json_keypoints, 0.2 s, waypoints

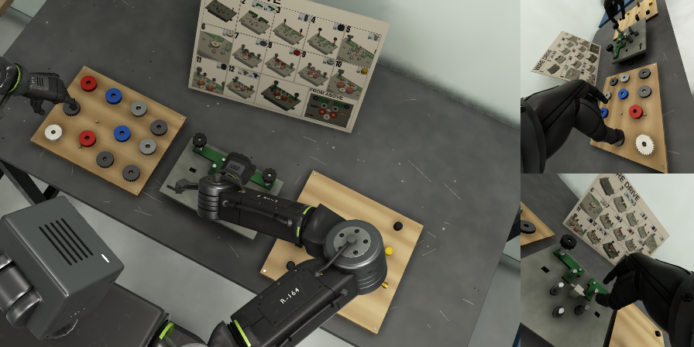R 478 -67 127, 8 -2 -100, 99 8 8, 10, tips 13 23 104, 13 56 106, 6 36 61, -8 34 55, -18 33 50. L 428 338 136, 1 -1 -100, -61 79 -2, 36, tips 13 -6 105, 13 -74 105, 5 -37 62, -9 -34 56, -18 -33 50. Base. Camera 34 -251 1396, 35 10 -93, 46 -89 8
{"right": {"points": [467.9, -64.5, 246.3, 462.6, -67.8, 125.5, 492.8, -65.3, 127.9], "thumb": [12.5, 23.0, 104.4], "index": [12.8, 56.3, 105.8], "middle": [5.7, 35.6, 60.9], "ring": [-8.5, 33.9, 54.5], "little": [-18.0, 32.7, 49.9]}, "left": {"points": [426.7, 339.1, 256.2, 410.4, 359.8, 135.7, 444.9, 315.2, 136.6], "thumb": [12.9, -6.2, 104.6], "index": [12.9, -73.6, 105.0], "middle": [4.9, -36.8, 62.2], "ring": [-8.5, -34.0, 55.5], "little": [-18.2, -32.8, 50.2]}, "base": [0.0, 0.0, 0.000]}

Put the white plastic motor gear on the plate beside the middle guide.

{"right": {"points": [459.0, -173.8, 286.5, 451.5, -178.6, 165.9, 479.9, -169.4, 167.5], "thumb": [12.5, 22.7, 104.4], "index": [12.8, 56.1, 105.7], "middle": [5.7, 36.1, 61.2], "ring": [-8.5, 34.1, 55.3], "little": [-17.8, 32.7, 50.0]}, "left": {"points": [412.6, 366.1, 196.2, 403.2, 383.1, 75.8, 424.6, 345.2, 76.6], "thumb": [12.9, -12.7, 104.2], "index": [12.9, -65.1, 104.6], "middle": [5.9, -36.8, 62.2], "ring": [-8.6, -33.7, 55.8], "little": [-17.9, -33.0, 50.8]}, "base": [0.2, -0.1, 0.000]}
